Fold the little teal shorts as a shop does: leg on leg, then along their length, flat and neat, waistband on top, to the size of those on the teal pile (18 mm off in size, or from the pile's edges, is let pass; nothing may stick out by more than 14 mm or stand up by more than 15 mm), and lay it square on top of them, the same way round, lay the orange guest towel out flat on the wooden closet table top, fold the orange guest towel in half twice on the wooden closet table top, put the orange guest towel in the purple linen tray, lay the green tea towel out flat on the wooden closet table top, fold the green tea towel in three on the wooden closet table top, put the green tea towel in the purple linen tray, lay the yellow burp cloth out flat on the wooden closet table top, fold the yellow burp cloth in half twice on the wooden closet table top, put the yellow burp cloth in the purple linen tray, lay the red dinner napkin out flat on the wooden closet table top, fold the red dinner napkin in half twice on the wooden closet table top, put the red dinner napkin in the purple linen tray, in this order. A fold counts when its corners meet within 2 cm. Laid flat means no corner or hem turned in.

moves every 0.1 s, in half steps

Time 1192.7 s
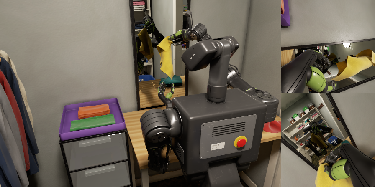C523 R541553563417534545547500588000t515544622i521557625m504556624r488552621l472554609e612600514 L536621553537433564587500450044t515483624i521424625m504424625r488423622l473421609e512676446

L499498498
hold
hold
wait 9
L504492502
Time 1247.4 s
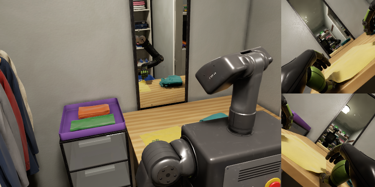C523 R565686489466569564467428561040t515519624i521574625m504574625r488575622l473577609e660665415 L515686478502569572498572431040t515480625i521426625m504425625r487425622l473424610e484680357

R512498476 L484498475
R512498479 L488498477
R509498481 L490496480
R507496485 L494496482
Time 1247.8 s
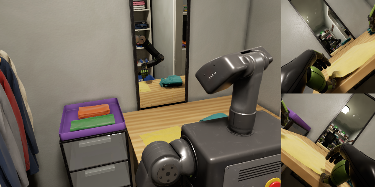C523 R567686485466569564467428561040t515519624i521574625m504574625r488575622l473577609e663664412 L512686473502569572498572431040t515480625i521426625m504425625r487425622l473424610e482678351

R503492488 L497492485
R503482490 L497482490
R504472492 L499470491e474492504
R505462494 L500462493e468490511
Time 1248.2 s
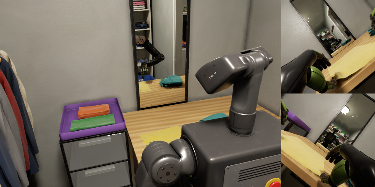C523 R568682483466569564467428561040t515519624i521574625m504574625r488575622l473577609e665662412 L512683471502569572498572431040t515481625i521426625m504425625r487425622l473424610e479677350

R502458496 L501458494e472490513
R500464497 L500462497e479492513
R500474497 L500472500e485494511
R500484497 L500484500e494498505
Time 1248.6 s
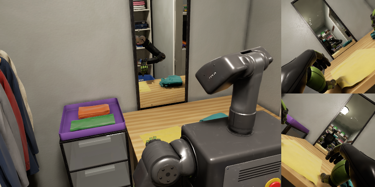C523 R569675482467570564467428561040t515519624i521574625m504574625r488575622l473577609e667660414 L512675470502569572498572431040t515481625i521426625m504425625r487425622l473424610e475675353

hold
R500498500
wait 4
R500500500 L500498500
hold
hold
R498498501
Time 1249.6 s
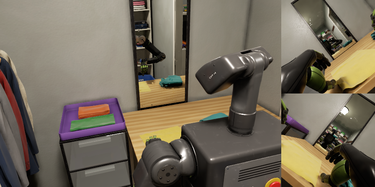C523 R569675482467569564467428561040t515519624i521574625m504574625r488575622l473577609e667660414 L512674470502569572498572431040t515481625i521426625m504425625r487425622l473424610e474675353

hold
R497504500497500500500t500496500i500503500m500504500r500503500l500504500 L500504497497500500500t500504500i500497500m500497500r500496500l500496500
R496514498494500499500 L501512494494498499500
R492528496490502497500t500490500i500510500m500510500r500510500l500508500 L502524486491498501500t500510500i500490500m500490500r500490500l500490500
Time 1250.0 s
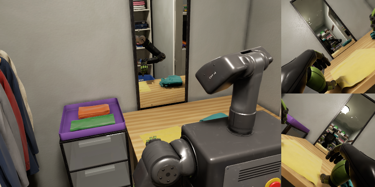C523 R568677482467571562467430563046t515516624i521577625m504578625r488578622l473580609e665661414 L512676469502571570498570429046t515484625i521423625m504423625r487422622l473420610e475675352

R488540494487504492500 L505534479487496499500
R487546492484506492500t500490500i500510500m500510500r500510500l500509499 L506538478484496499500t500509500i500491500m500491500r500491500l500492499
R487544492484506492500t500491500i500509500m500509500r500509500l500508499 L507536482483496500500t500509500i500491500m500491500r500491500l500495499
R489540495483504490500t500491500i500508500m500509500r500508500l500508498e481508514 L507534485484496502500t500510500i500491500m500491500r500491500l500493497
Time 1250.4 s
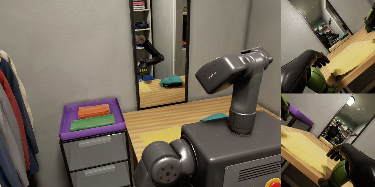C523 R566686480473579555466438571068t515506624i521588625m504589625r488589622l472591609e662664415 L513684465500578563500563422067t515494625i521412625m504412625r487411622l473410609e476675350

R492536499483504490500t500489500i500510500m500510500r500510500l500508497e483504517 L506532488483496500500t500512500i500489500m500489500r500489500l499491496
R496534501485504493500i500508500m500508500r500508500l500507497e485506513 L504528492484496499500t500510500i500491500m500491500r500491500
R498532501489504495500t500492500i500505501m500508500r500508500l500507497 L502524496490498500500t500508499i500495500m500492500r500492500l499494497
R500530500492502496500i500503501 L502520499493498500500i500496500l499494497
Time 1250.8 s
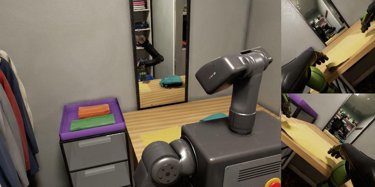C523 R565694480479586547465448578090t515494624i521600626m504599625r488600622l472599605e658665417 L514691463499584554502554416092t515507625i521400625m504400625r487399622l473405607e477676351

R502526499i500503500 L500518500l499494497
R502520499 L500516503l499494497
R502512499 L501514502
R502504499 L504510502
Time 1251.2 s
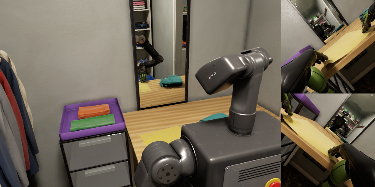C523 R565699480480587546465450579096t515492624i521602625m504602625r488602622l473600605e658666416 L514694463498585553503553415096t515509624i521397625m504398625r487397622l473401605e479677351

R504500499 L504510502
R508500501 L505508504
R508500501 L506506505
R511498502 L508506507
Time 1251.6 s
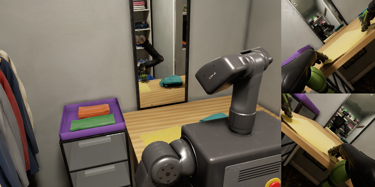C523 R567699480479587546465450579096t515492624i521602625m504602625r488602622l473600605e659665416 L516696464498585553503553415096t515509624i521397625m504398625r487397622l473401605e480677351

R510498500 L508508507
R510498500 L506508505
R510498500 L509508506
R511498502 L509508506
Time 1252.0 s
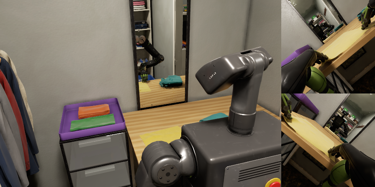C523 R569699480480587546465450579096t515492624i521602625m504602625r488602622l473600605e661664415 L517698466498585553503553415096t515509624i521397625m504398625r487397622l473401605e483679352

R510498500 L509508506
R507498500 L507506502
R503498500 L504502502
hold
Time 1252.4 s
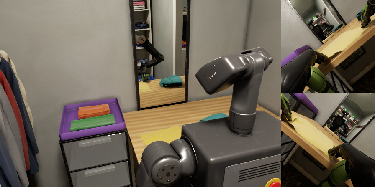C523 R571699481479587546465450579096t515492624i521602625m504602625r488602622l473600605e662663415 L519700467498585553503553415096t515509624i521397625m504397625r487397622l473401605e485679353

R500498500
hold
R500496500 L500496500
R499490498 L502490499i500501500
R499482498 L500482497
